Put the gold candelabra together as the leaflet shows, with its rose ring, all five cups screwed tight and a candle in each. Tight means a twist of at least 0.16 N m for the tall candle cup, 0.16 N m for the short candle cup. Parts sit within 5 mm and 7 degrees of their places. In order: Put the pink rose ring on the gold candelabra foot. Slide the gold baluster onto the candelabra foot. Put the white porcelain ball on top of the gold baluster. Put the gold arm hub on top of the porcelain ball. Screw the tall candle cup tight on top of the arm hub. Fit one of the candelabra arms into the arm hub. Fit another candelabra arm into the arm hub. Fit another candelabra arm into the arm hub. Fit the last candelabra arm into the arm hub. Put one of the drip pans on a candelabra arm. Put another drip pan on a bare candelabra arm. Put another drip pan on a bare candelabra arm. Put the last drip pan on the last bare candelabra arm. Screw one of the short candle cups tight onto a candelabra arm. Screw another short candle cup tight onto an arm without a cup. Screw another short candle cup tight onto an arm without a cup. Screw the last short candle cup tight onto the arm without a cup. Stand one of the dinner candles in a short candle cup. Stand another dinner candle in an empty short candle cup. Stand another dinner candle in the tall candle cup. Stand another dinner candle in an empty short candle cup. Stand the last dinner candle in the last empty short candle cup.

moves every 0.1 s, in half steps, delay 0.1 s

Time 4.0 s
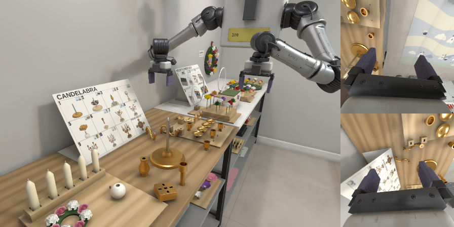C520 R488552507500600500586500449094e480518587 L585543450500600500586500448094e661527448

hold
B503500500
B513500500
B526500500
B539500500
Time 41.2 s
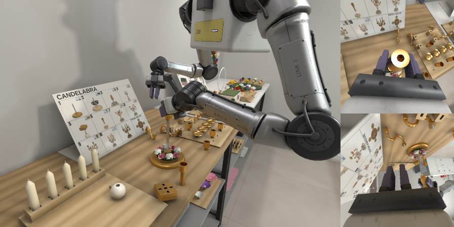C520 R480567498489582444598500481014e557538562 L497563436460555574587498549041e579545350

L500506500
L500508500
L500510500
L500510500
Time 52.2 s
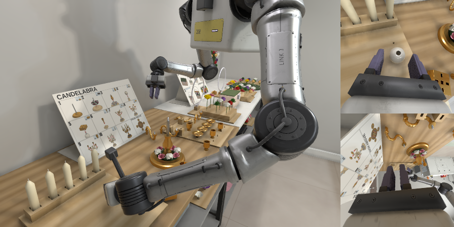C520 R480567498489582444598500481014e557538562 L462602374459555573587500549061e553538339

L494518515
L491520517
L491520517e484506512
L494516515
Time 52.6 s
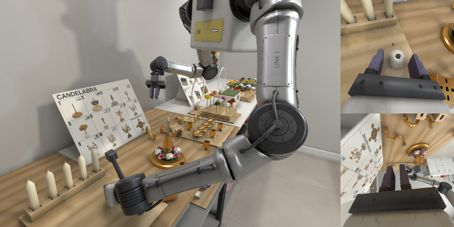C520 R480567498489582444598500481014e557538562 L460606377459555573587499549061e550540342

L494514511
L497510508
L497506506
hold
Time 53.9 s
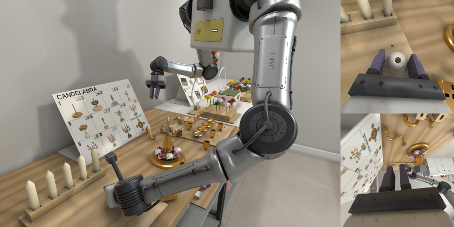C520 R480567498490582444598500481014e557538562 L460608379459555573587500549056e549541344

hold
L500500500500500500495
hold
L500500500500500500495
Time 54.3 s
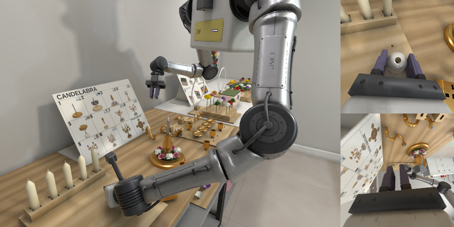C520 R480567498489582444598500481014e557538562 L460608379459555573587500549046e549541344

hold
L500500500500500500495
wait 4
L500490500
L500480500
L500462500
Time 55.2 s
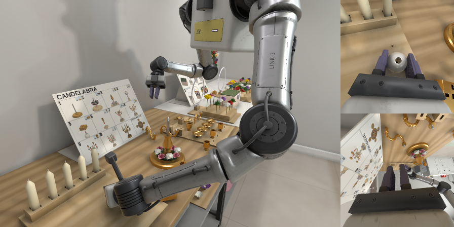C520 R480567498489582444598500481014e557538562 L460607379459555573587499549042e549540343

L502448500
L507432507
L514426518
L521432533
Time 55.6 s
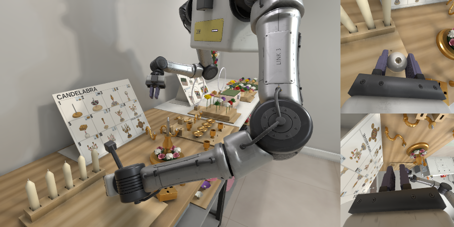C520 R480567498489582444598500481014e557538562 L461596380459555573587500549042e554535336

L528440545
L533446551
L535446554
L535448554
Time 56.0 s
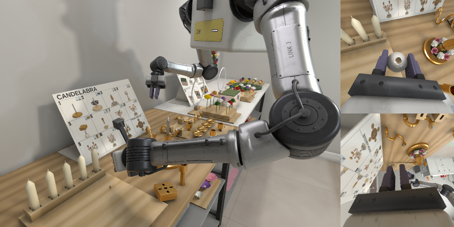C520 R480567498490582444598500481014e557538562 L466583389459555573587500549042e559530331

L533448553e511476477
L535448554
L535446552
L535448552
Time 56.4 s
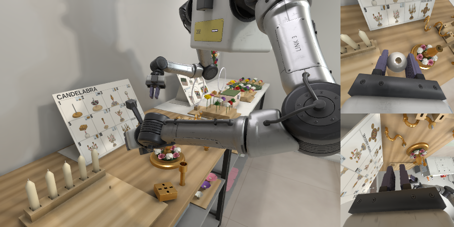C520 R480567498490582444598500481014e557538562 L473573400459555573587500549042e561526327

L535452554
L538456558
L541462563
L545472565
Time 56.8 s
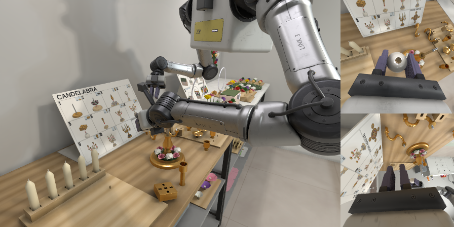C520 R480567498489582444598500481014e557538562 L481563412459555573587500549042e564527328

L545482567
L547494567
L544500569e540556560
L541504563e551562576
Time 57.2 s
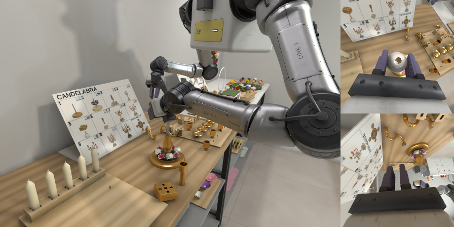C520 R480567498490582444598500481014e557538562 L490560425459555573587500549042e569536337

L535504554e555556579
L525502536e542538561
L515500522
L507500509
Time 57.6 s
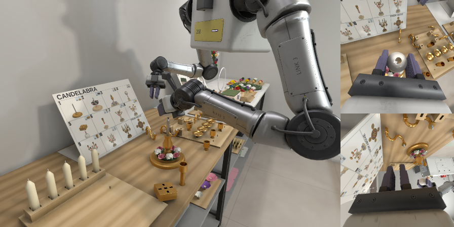C520 R480567498490582444598500481014e557538562 L496561435459555573587499549042e578544349

hold
hold
L500500500
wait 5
L500500500
L500502500
L500506500
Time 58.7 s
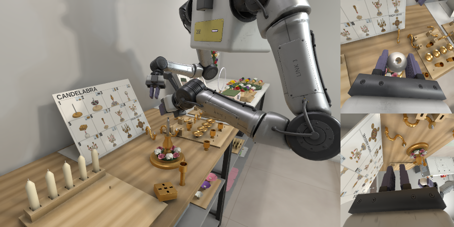C520 R480567498489582444598500481014e557538562 L497561436459555573587500549042e578544349

L500508502
L500510502
L500510502
L500512500
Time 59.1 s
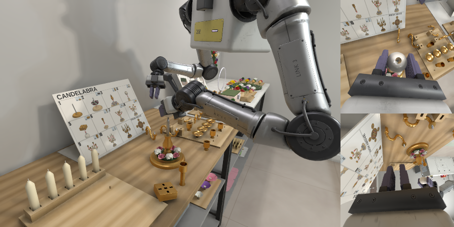C520 R480567498489582444598500481014e557538562 L497563436459555573587500549042e578545350

L500512500
L500510500
L502510500
L500512500
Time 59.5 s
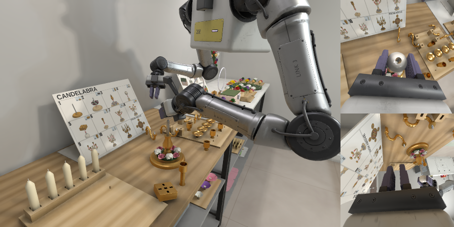C520 R480567498489582444598500481014e557538562 L497565436459555573587500549042e579545350

L500512500
L500510500
L500510500
L500512498
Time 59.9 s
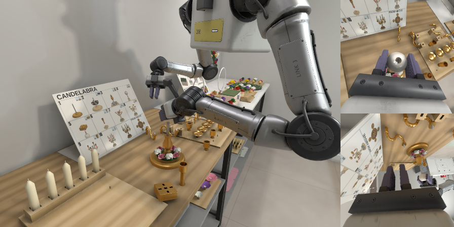C520 R480567498489582444598500481014e557538562 L497568436459555573587500549042e579545350

L500512500
L500512500
L500512500
L500510500
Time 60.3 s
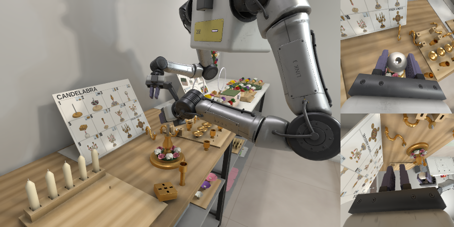C520 R480567498489582444598500481014e557538562 L497570436459555573587500549042e579545350

L500512500
L500512500
L500512498
L502510498
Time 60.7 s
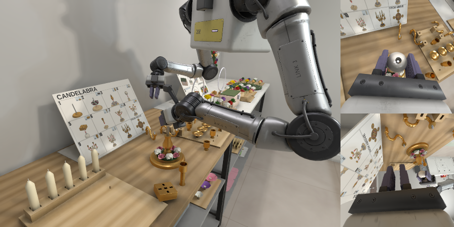C520 R480567498489582444598500481014e557538562 L497573436459555573587500549042e579545351

L502510500
L500512500
L500512500
L500512500
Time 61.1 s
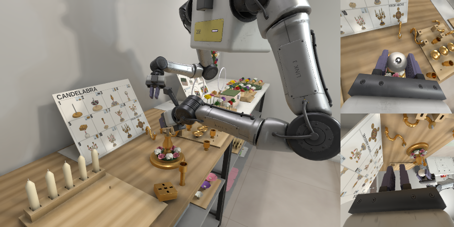C520 R480567498489582444598500481014e557538562 L497575436459555573587500549042e579545351

L500510500
L500510500
L500512500
L500512500
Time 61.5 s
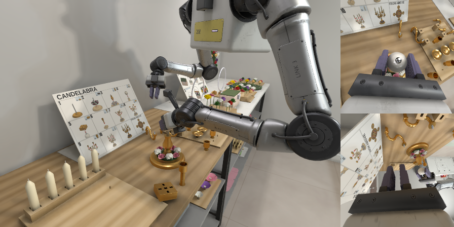C520 R480567498489582444598500481014e557538562 L497577436459555573587500549042e580545351

L500512500
L500510500
L500510500
L500512500
